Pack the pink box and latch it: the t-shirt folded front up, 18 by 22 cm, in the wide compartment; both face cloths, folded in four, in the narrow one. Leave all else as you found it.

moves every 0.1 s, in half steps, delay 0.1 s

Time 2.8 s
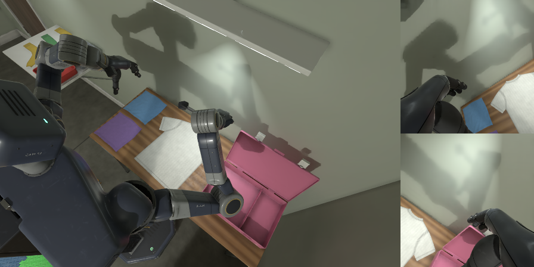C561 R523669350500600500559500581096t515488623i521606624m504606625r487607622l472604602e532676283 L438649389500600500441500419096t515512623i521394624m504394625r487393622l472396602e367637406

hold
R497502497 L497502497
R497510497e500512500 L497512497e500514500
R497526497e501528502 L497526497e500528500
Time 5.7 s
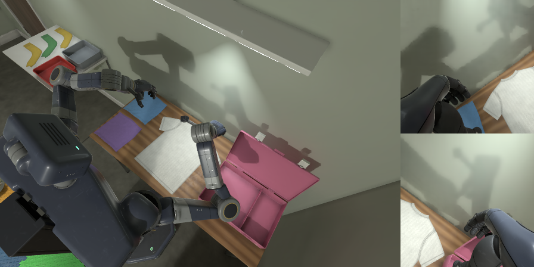C561 R523704361500600499558501581054t515512624i521581626m504581625r488581622l473585609e534698281 L451690399500600500437500423053t515488624i521420626m504419625r488419622l473415609e365667406

R500544540t500501500i500496500m500496500r500497500l500497500 L549564540501506497500t500499500i500504500m500504500r500503500l500503500
R499546539t500503500m500495500r500497500l500496500e493512509 L548566538499508498500t500497500i500505500m500505500r500503500l500504500e525556506
R499550539500498500500t500501500m500496500 L545566535500508500500t500499500i500503500m500504500
R501552538t501511499i500495500e483532517 L544570533502508499500t501490499i500504500
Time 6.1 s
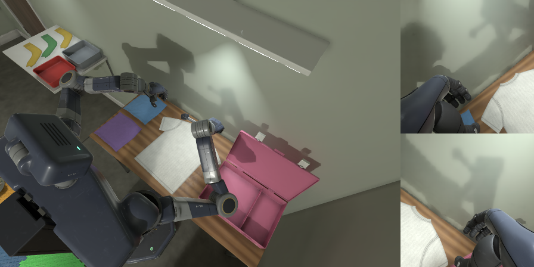C561 R523714370500600499558501582044t515517624i521576625m504577625r488576622l473579609e532702285 L462704409500600499432499426044t515483624i521425625m504423625r488424622l473421609e371676407

R500554536502498499500t502524495i500489498m500495499 L542572534501508497500t502476495i500511498m500505499
R502554533t500503500i500498500m500499500 L541574532501506497500t500497500i500501500m500501500
R503558533t499492501i500504500 L539576532501506497500t499507501i500497500e522538496
R507560531500498500500 L538576529502508499500
